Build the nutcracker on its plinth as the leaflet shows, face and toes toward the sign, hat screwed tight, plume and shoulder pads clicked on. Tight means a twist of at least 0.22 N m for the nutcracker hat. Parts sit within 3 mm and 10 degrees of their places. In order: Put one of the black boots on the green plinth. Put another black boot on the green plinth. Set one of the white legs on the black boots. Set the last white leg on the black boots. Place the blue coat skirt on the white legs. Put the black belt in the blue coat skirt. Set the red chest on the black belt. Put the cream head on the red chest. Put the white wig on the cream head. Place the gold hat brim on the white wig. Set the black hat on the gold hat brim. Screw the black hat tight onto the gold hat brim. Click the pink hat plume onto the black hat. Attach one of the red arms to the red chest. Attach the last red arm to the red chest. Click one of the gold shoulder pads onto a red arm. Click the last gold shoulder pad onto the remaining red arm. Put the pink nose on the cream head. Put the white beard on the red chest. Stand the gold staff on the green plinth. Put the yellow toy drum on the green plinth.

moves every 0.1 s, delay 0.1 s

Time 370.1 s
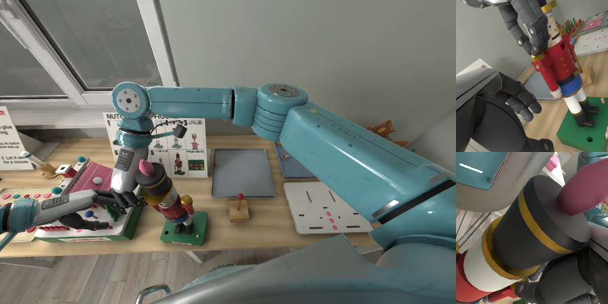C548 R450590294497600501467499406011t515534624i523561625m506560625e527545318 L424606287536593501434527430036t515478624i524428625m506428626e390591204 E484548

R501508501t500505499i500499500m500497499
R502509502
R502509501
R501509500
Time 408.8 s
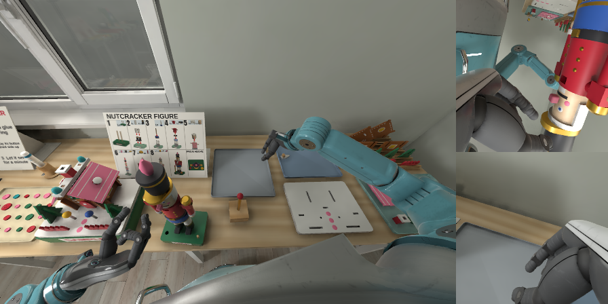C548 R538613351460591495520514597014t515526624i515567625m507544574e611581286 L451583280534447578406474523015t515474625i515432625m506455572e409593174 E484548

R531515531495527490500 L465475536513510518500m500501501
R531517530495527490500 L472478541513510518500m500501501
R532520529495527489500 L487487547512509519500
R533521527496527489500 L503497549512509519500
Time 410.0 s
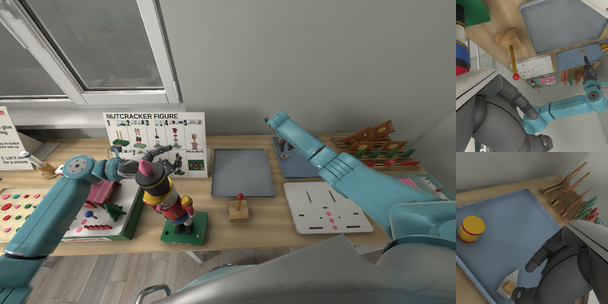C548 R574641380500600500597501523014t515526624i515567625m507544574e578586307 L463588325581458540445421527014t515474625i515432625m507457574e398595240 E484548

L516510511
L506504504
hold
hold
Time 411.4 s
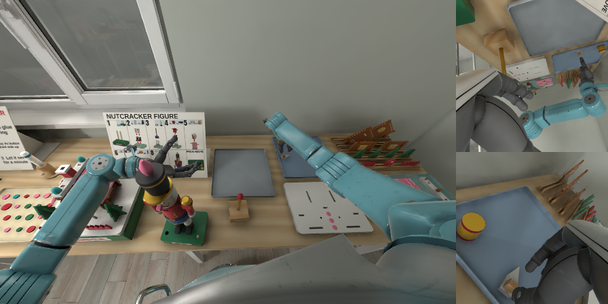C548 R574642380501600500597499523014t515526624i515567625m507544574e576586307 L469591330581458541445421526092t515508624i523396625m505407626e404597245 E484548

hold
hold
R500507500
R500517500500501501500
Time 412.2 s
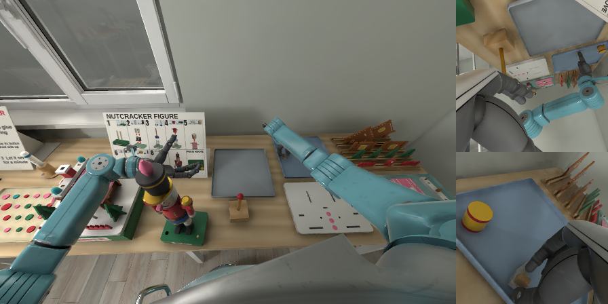C548 R574649380500600500598500521014t515526624i515567625m507544574e573587307 L469591330581458541445421526096t515512623i523395624m507394625e404597245 E484548

R500501500t500505500i500495500
R500501500
Ri500495500
Rt500504500i500495500
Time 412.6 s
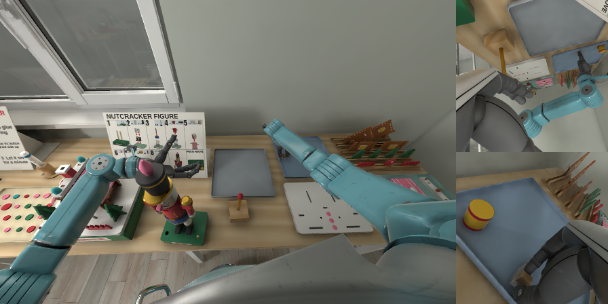C548 R574650380500600500598500521009t515529624i515564626m507544574e573587307 L469591330581458541445421526096t515512623i523395624m507394625e404597245 E484548

Ri500495500
Rt500503500i501495500
R500498500t500503500i501494500
R500495500t500504500i501494500
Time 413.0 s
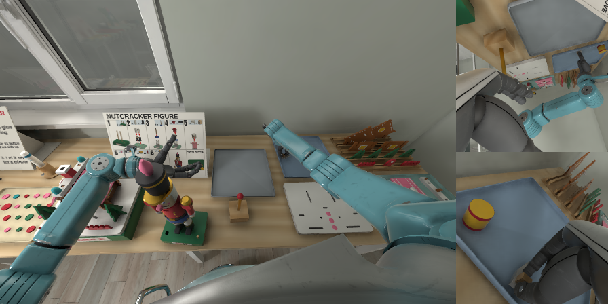C548 R574650380500600500598500521002t515533624i516558626m507544574e573587307 L469591330581458541445421526096t515512623i523395624m507394625e404597245 E484548

R501492500t500499500i500497500
R501489500t500504499i500495498m500500499
R500487500t501509497i502491496m500500497
R499487501t501513496i502489495
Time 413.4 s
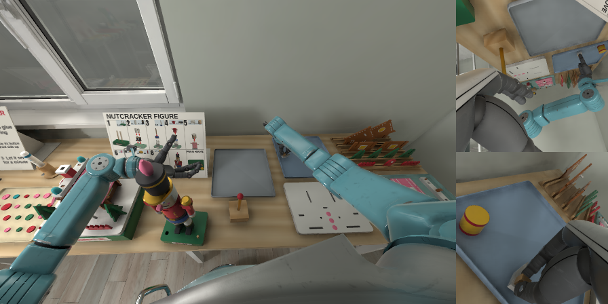C548 R574646380500600500598500521001t515533624i516555626m507544574e574587307 L469591330581458541445421526096t515512623i523395624m507394625e404597245 E484548

R500490501i502490496m500500497
Rt501513496i501489496m500500497
Rm500500497
Ri502489496m500500497
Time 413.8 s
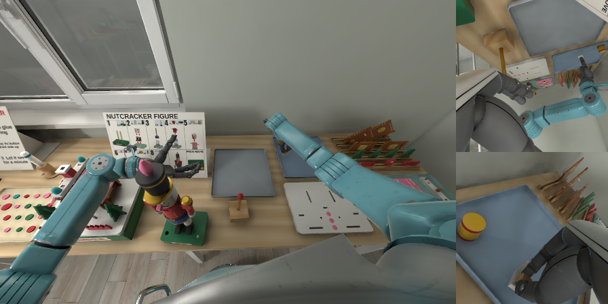C548 R574642380500600500598500521000t515535624i516555625m507544570e576586307 L469591330581458541445421526096t515512623i523395624m507394625e404597245 E484548

Li500501500m500502500
R497493499500498502500t502511497i502488496m500500497e508497500 Lt500494501i500509501m500507500
R494483497500495506500 Lt500489501i500515501m500513500
R485475492500491511500m500500497 Lt500487501i500514501m500513501
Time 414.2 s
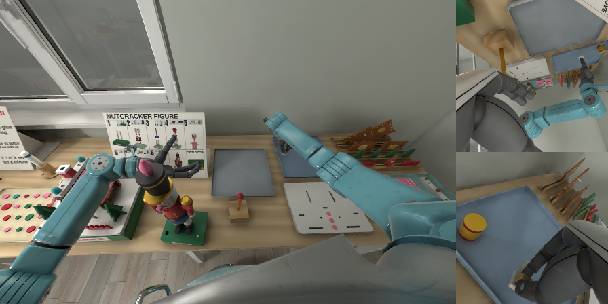C548 R573640380498600501597502523000t515535624i516555626m507544566e577586307 L469591330581458541445421526094t515509624i523401625m507398625e404597245 E484548

R473472487500488514500 Lt500487500i500512500m500513500
R465471484500486516500 Lt500487500i500511500m500512500
R462472483500486517500t501512496m500501498 Lt500487500i500511500m500512500
R462474483500486517500 Lt500487500i500511500m500512500
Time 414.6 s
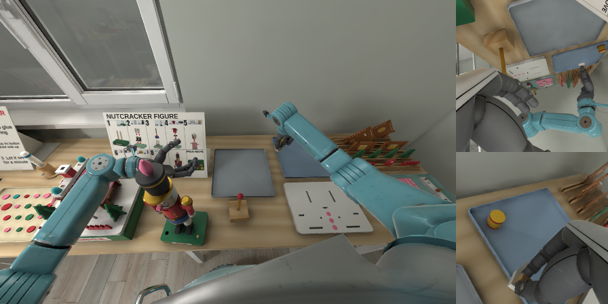C548 R560628375477597499589521540000t515535624i516555626m507544564e585587303 L469591330581458541445421526061t515492624i523417626m507415625e404597245 E484548

R462474483500486517500 Lt500489500i500505500m500511500
R462475483500486517500 Lt500492500i500505500m500505500
R461475482500486517500e500502497 Lt500498500m500503500
R461475483500486517500 Lt500502500i500501500m499500500
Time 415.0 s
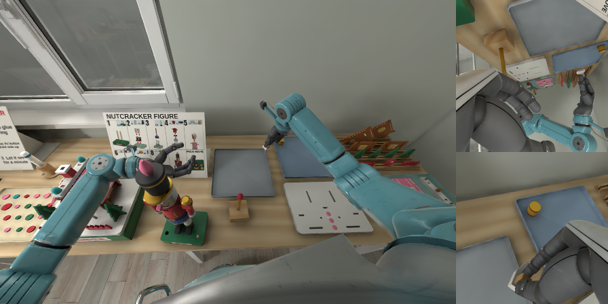C548 R543617367455589493571541557000t515535624i516555626m507545563e587589300 L469591330581458541445421526039t515480624i523426626m507426625e404597245 E484548

R461475483500486517500 Lt500496499i500503499m500504499
R461476483500486517500 Lt500498500i500501500m500501500
R461476484500486517500 Lt500495500i500503500m500502500
R460477484500485517500 Lt501490498i500505499m500504499
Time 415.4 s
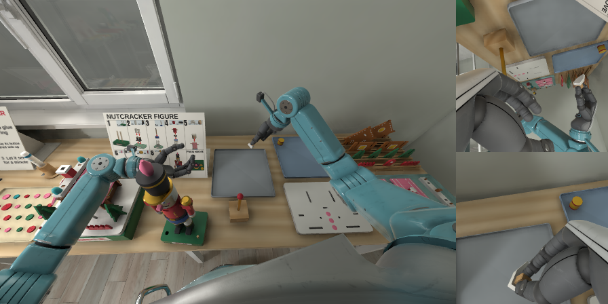C548 R526606359438576482546555570000t515535624i516555626m507545563e585591300 L469592330581458541445421526035t515478624i523428625m506428625e404597245 E484548

R459477484500485517500 Lt500501500i500499500m500499500
R458477484500486517500
R458478484500486517500 Lm500497501
R459478483501486517500
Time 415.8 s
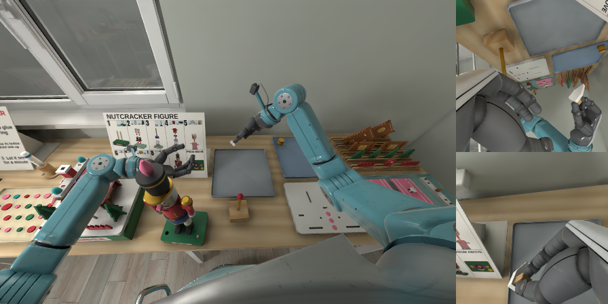C548 R507596352426559467515562577000t515535624i516555626m507545563e578593300 L469592330581458541445421526034t515477624i523428625m506428625e404597245 E484548

R460478483501486517500
R460480483500487516500
R459483482500487516500
R464491483500489513500
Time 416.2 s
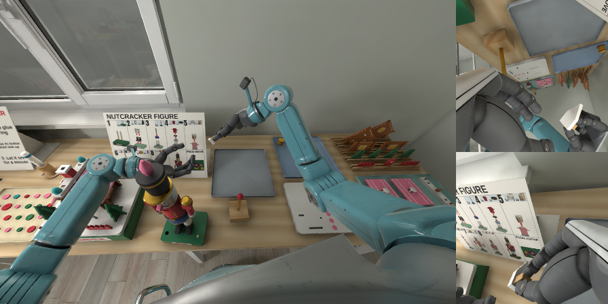C548 R490586343423541452484562577000t515535624i516555626m507545563e568595301 L469592330581458541445421526036t515479624i523428625m506427625e404597245 E484548

R473500485500492509500
R484504489500496506500
hold
hold
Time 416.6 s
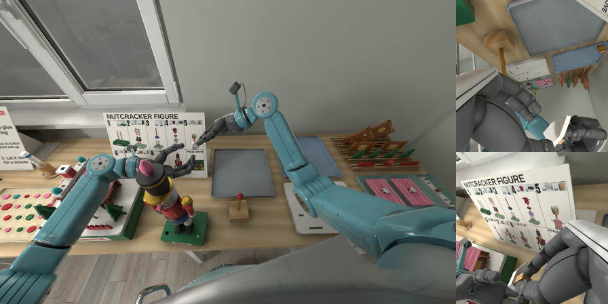C548 R480585337423531444469559575000t515535624i516555626m507545563e561598298 L469592330581458541445421526037t515479624i523428625m506427625e404597245 E484548

R500501501500500500500
R500501500
R500500500
L504497502499499500500
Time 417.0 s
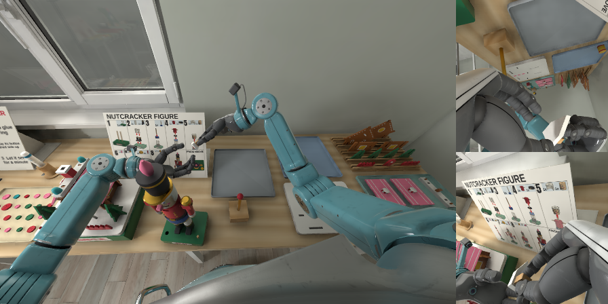C548 R479585337423531444469559575000t515535624i516555626m507545563e561598298 L469592330581458541445421526037t515479624i523428625m506427625e404597245 E484548

L511492505498498500500
L514490507498498500500
L512492506
L508496504
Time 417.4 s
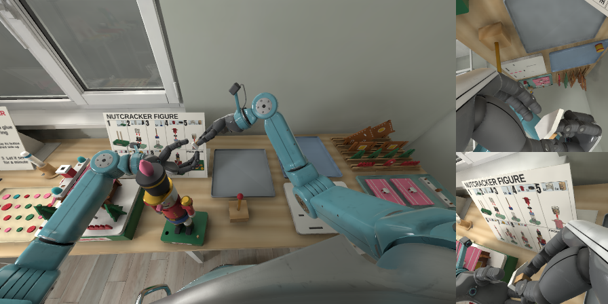C548 R480585338423531444469559575000t515535624i516555626m507545563e561598298 L473589332580459544445421527037t515479624i523428625m506427625e405597247 E484548

Rt503512496 L504499502
hold
hold
Lt500497500i500503500m500503500
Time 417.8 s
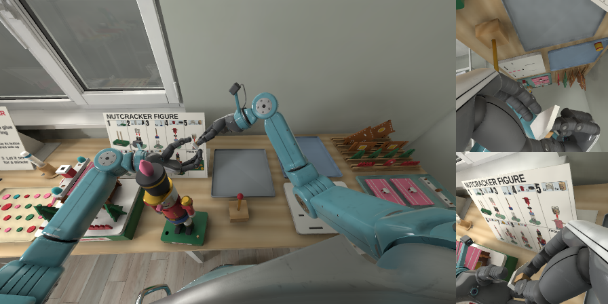C548 R480585338423531444469559575000t516535624i516555626m507545563e561598298 L474588333580459544444421527037t515479624i523428625m506427625e406597248 E484548

Lt500491500i500509500m500509500
Lt500488500i500512500m500512500
Lt500489500i500511500m500511500
Lt500498499i500501499m500501499
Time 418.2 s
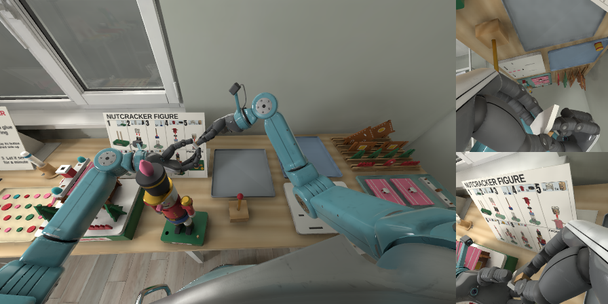C548 R480585338423531444469559575000t516535624i516555626m507545563e561598298 L474588333580459544445421527020t515471624i524436626m506437626e406597248 E484548

Lt501494498i500502498m500501498
L500499500t501489496i499504498m500503497
hold
Lt501489497i499507498m500505498
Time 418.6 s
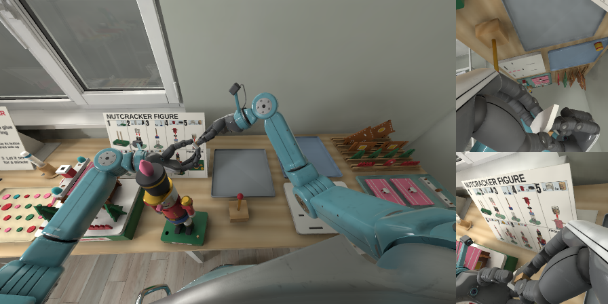C548 R480585338423531444469559575000t516535624i516555626m507545563e561598298 L474588333580459544444421527018t515470624i524436625m507437625e406597248 E484548

hold
Rt501512496
hold
hold
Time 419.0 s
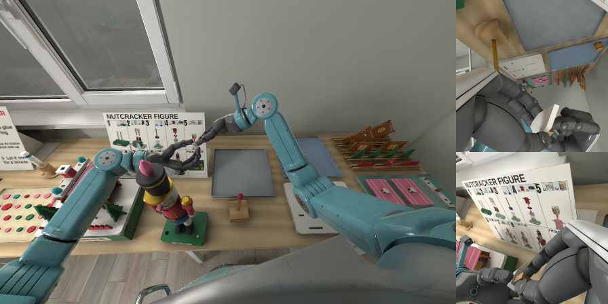C548 R479585338423531444469559575000t516535624i516555626m507545563e561598298 L474588333580459544445421527018t515469624i524436625m507437624e406597248 E484548

Rt501508498i502492497
Rt500502499i500498499
Rt500499500i500501500
Rt500499500i499501500
Rt500498500i499502500
Rt500498500i499502500
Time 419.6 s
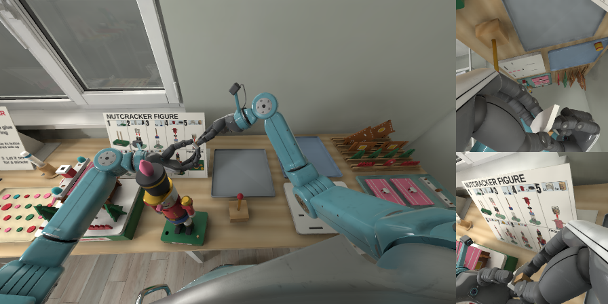C548 R480585338423531444469559575002t516533624i516557626m507545563e561598298 L474588333580459544445421527018t515469624i524437625m507437624e406597248 E484548

Rt500494500i499508500m500500502
Rt500494500i499509500m500499505
Rt500496500m500497506
Rt500499500m500499506
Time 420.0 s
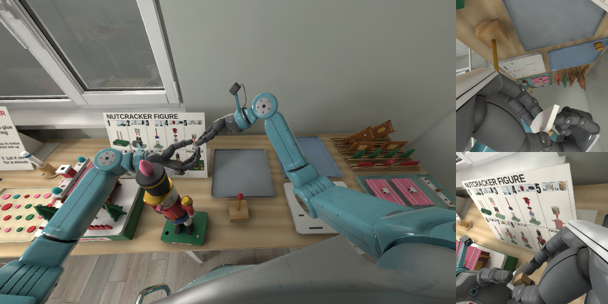C548 R480585338423531444469559575011t515528624i515564626m507544566e561598298 L474588333580459544445421527018t515469624i524437625m507437624e406597248 E484548

hold
Rm499501504
hold
hold
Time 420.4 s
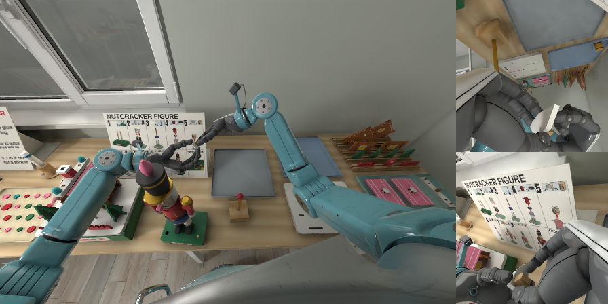C548 R480585338423531444469559575012t515527624i515567626m506543572e561598298 L474588333580459544445421527018t515469624i524437625m507437624e406597248 E484548

R501500500m500500502
R504498503
R507497506
R511496508
R512495508
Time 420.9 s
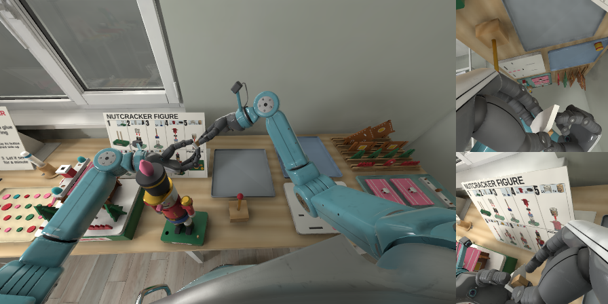C548 R481585339423531444469559575012t515527624i515567626m506543574e562597299 L474588333580459544445421527018t515469624i524437625m507437624e406597248 E484548

R508497506
hold
R500500500
hold
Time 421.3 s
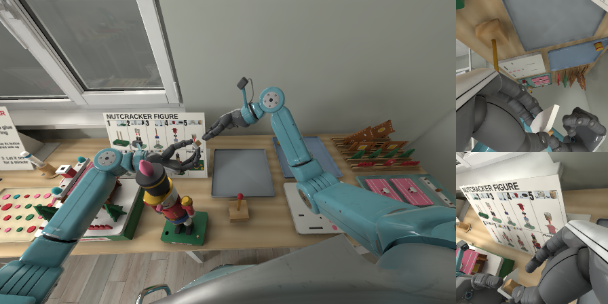C548 R484584341423531444469559575012t515527624i515567626m506543574e563596300 L474588333580459544445421527018t515469624i524437625m507437624e406596248 E484548

R502500500501499500500 L497498498
R509500499506495501500 L485490491
R516501495511491503500 L473482483
R515507481516487505500 L466477478
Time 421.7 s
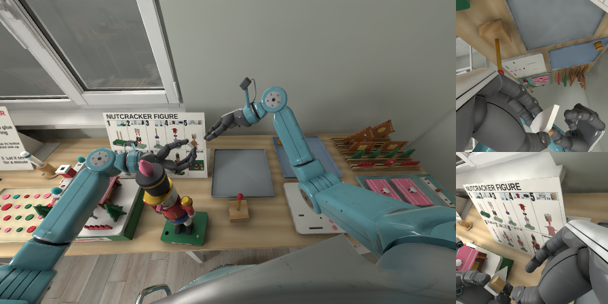C548 R487584341426534442465554577012t515527624i515567626m506543574e565596300 L470585330580459544445421527018t515469624i524437625m507437624e404596247 E484548

R512514468519485505500 L463475475499500499500
R509517461520483506500 L464477474497499495500e480495473
R508518460521483506500 L466480472494498490500e486500468
R507518459521483506500 L468486467491497485500e489503459
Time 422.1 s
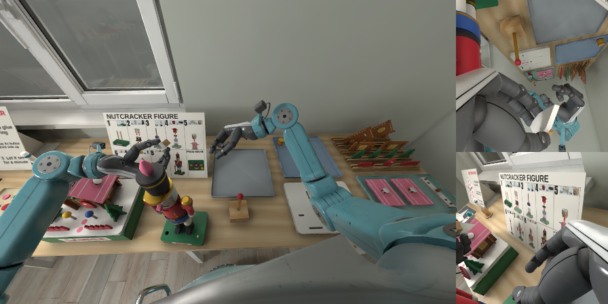C548 R492590327436545437443528578012t515527624i515567626m506543574e572602291 L455575319577457547441425528018t515469624i524437625m507437624e393592236 E484548

R507518459520483506500 L471493461489496481500
R507518459520482506500 L476503456487494480500
R507518458521482505500 L483512453487492481500
R507518458521483505500 L491521452486490483500
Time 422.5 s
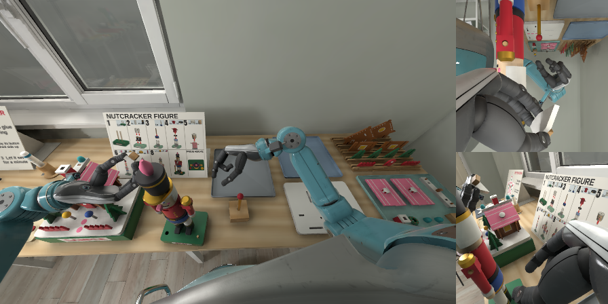C548 R496598310447560439424499565012t515527624i515567626m506543574e580607278 L443573302561448561422448534018t515469624i524437625m507437624e390593215 E484548

R506518459520483506500 L498527453486489484500
R506516462518484505500e512503471 L506530456486488485500
R505513469515487504500 L515530461485487487500
R503507483508492502500 L528529468484486489500
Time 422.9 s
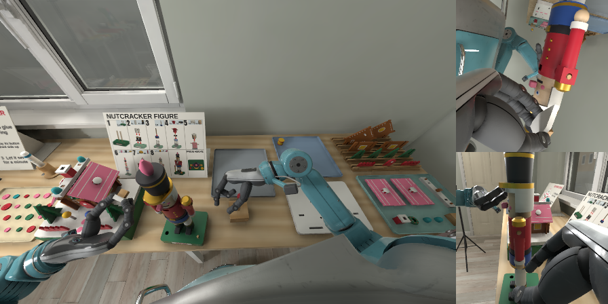C548 R499605293456572447412477542012t515527624i515567626m506543574e586609265 L443584284536452580407475527018t515469624i524437625m507437624e399592184 E484548

R501503494502497501500 L537527476484486491500
L540523485484487493500
R500500501 L537520493485489495500t502489497m499505499
L525513502490492497500
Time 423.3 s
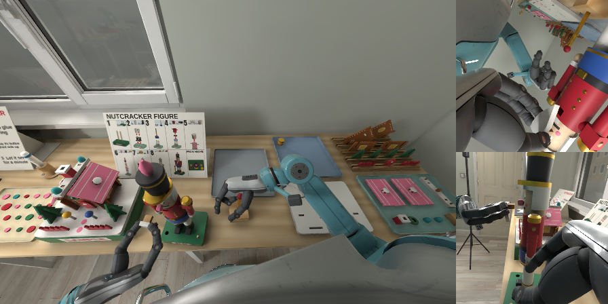C548 R499607290457574449411474537012t515527624i515567626m506543574e588609262 L455594276516467593401490513018t515469624i524437625m507437624e415589165 E484548

L513507509494496499500
L505502508
hold
hold
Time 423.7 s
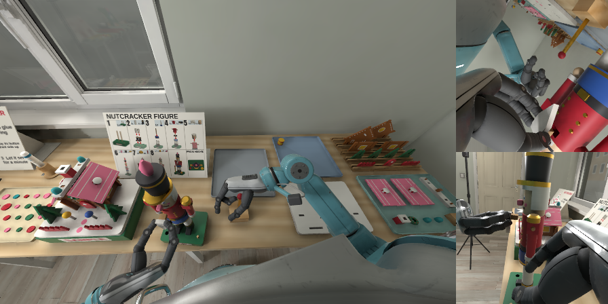C548 R499606290457574448411474537012t515527624i515567626m506543574e588609262 L462598278507477597400494506018t516469624i524437625m506437625e418590165 E484548

hold
L500501503502502500500
L499501506503503500500
L499501505
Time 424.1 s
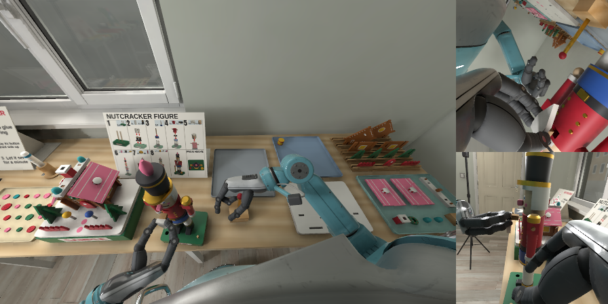C548 R499606290457574448411474537012t515527624i515567626m506543574e588609262 L462598279509475596400494508018t516469624i524437625m506437625e418591166 E484548

L499501502501501500500
L500500500
hold
hold
L500500501
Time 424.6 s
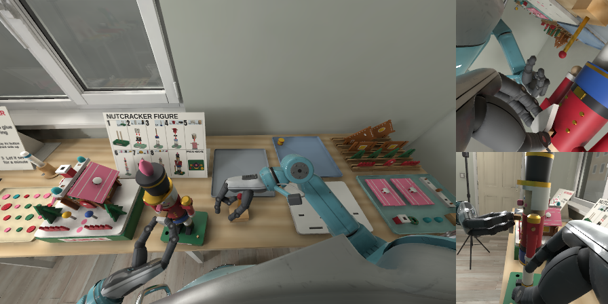C548 R499606290457574448411474537012t515527624i515567626m506543574e588609262 L462598280510474596401494509018t516469624i524437625m506437625e417592167 E484548

hold
L500500501
L500500502
L500500502
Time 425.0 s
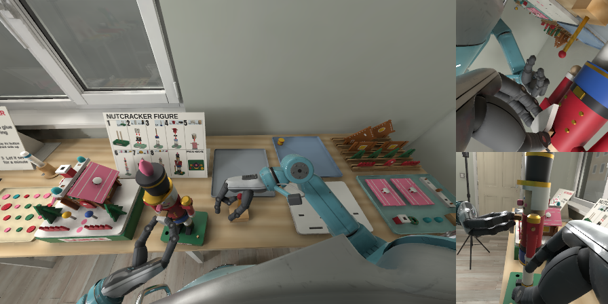C548 R499606290457574448411474537012t515527624i515567626m506543574e588609262 L462598280510474596401494509018t516469624i524437625m506437625e417592168 E484548

L500500502
L500500502
L500500503
L500500504
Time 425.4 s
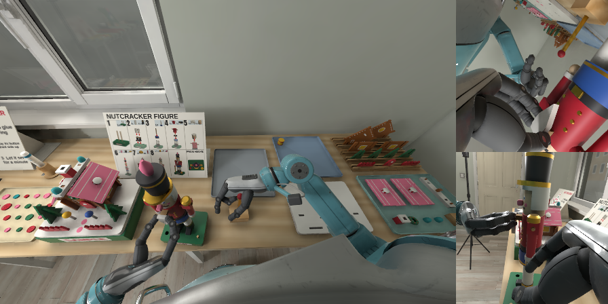C548 R499606290457574448411474537012t515527624i515567626m506543574e588609262 L462598281510474596401494509018t516469624i524437625m506437625e417593169 E484548

L500500503
L500500502
hold
hold
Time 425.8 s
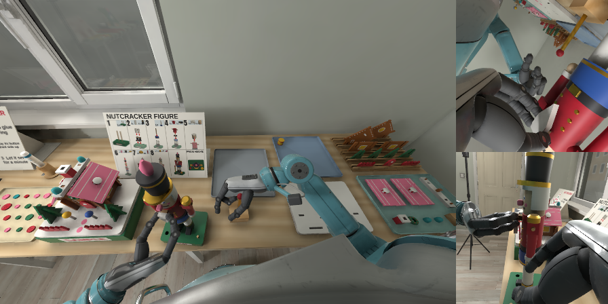C548 R499606290457574448411474537012t515527624i515567626m506543574e588609262 L462598282510474596401494509018t516469624i524437625m506437625e416594170 E484548

hold
L500500501
L500499503
L500499504
L501500504
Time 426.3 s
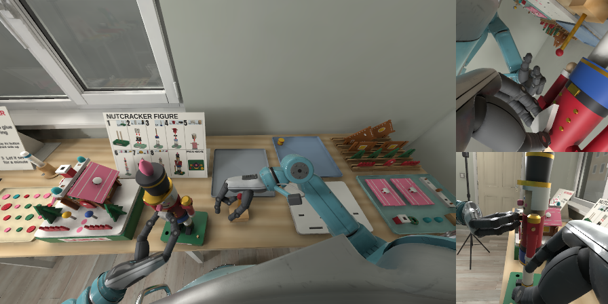C548 R499606290457574448411474537012t515527624i515567626m506543574e588609262 L462598283510474596401494509018t516469624i524437625m506437625e416594170 E484548

hold
L500500502
hold
Lt500489497i499506499
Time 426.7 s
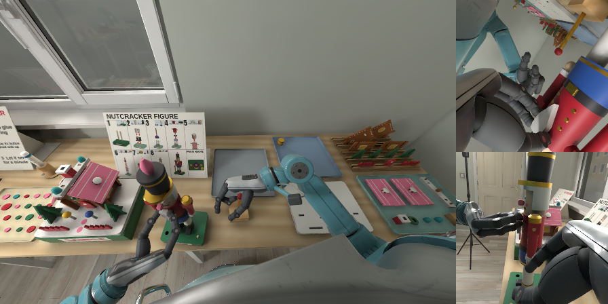C548 R499606290457574448411474537012t515527624i515567626m506543574e588609262 L463598284510474596401494509018t516469624i524437625m506437625e416595172 E484548

L500500501
hold
hold
hold
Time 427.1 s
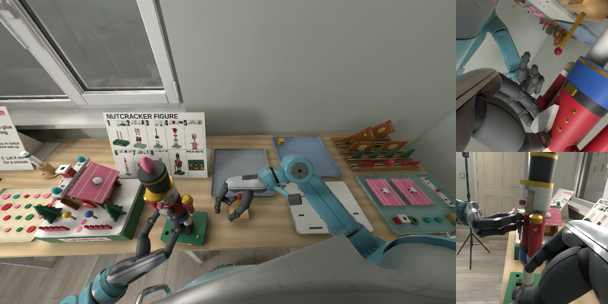C548 R499606290457574448411474537012t515527624i515567626m506543574e588609262 L463598284510474596401494509018t515469624i524437625m506437625e416595172 E484548

Lt501493499i500504499m500503499
Lt500499500i500501500m500501500
Lt500501500i500499500m500499500
Lt500501500i500498500m500498500
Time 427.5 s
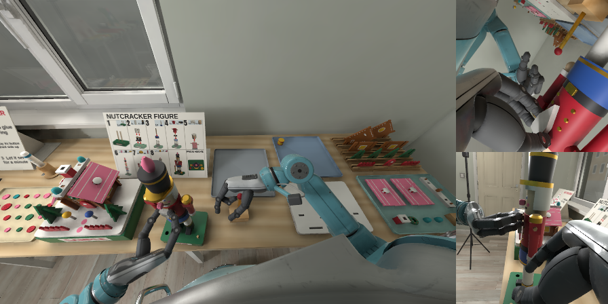C548 R499606290457574448411474537012t515527624i515567626m506543574e588609262 L463598284510474596401494509019t515470624i524436626m506437625e416595172 E484548

Lt500502500i500498500m500498500
Lt500502500i500497500m500497500
Lt500506500i500493500m500494500
Li500493500
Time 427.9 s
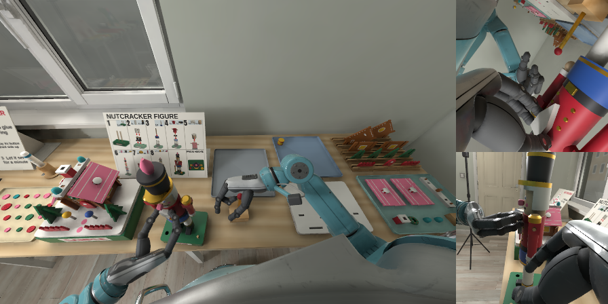C548 R499606290457574448411474537012t515527624i515567626m506543574e588609262 L463598284510474596401494509023t515472624i524434626m506434626e416595172 E484548

Li500496500
hold
Li500501500
hold
